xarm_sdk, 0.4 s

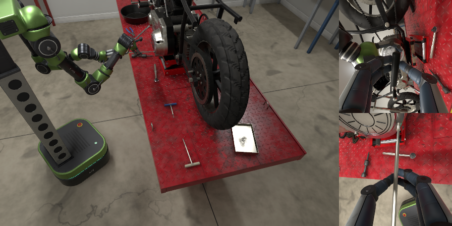R 641 -208 976, 49 1 -87, -38 -89 -23, 0, tips 0 -4 145, 12 8 147, -12 7 146. L 515 -158 991, 88 -47 -6, 10 31 -95, 11, tips 0 14 144, 12 -13 145, -12 -13 146. Base. Camera -165 -1317 1906, 47 46 -76, 72 -70 2
right.set_servo_cartesian([640.6, -207.8, 975.9, -165.2, -26.0, -29.9])
right.set_gripper_position(0)
right.move_thumb(0.0, -4.0, 144.8)
right.move_index(11.5, 7.9, 146.8)
right.move_middle(-11.5, 7.1, 146.2)
left.set_servo_cartesian([515.4, -157.9, 991.1, -93.9, 18.5, -119.6])
left.set_gripper_position(72)
left.move_thumb(0.0, 14.5, 144.5)
left.move_index(11.5, -13.4, 145.4)
left.move_middle(-11.5, -13.2, 145.9)
base.move(0.0, 0.0, 0.0)

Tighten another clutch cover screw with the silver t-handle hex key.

right.set_servo_cartesian([640.2, -207.7, 970.2, -165.2, -26.0, -29.9])
right.move_thumb(0.0, -2.3, 143.7)
right.move_index(11.5, 4.6, 145.3)
right.move_middle(-11.5, 5.7, 145.6)
left.set_servo_cartesian([516.1, -158.7, 982.6, -91.4, 18.4, -118.8])
left.set_gripper_position(1)
left.move_thumb(0.0, -2.8, 137.2)
left.move_index(11.5, 3.5, 137.5)
left.move_middle(-11.5, 2.0, 139.8)
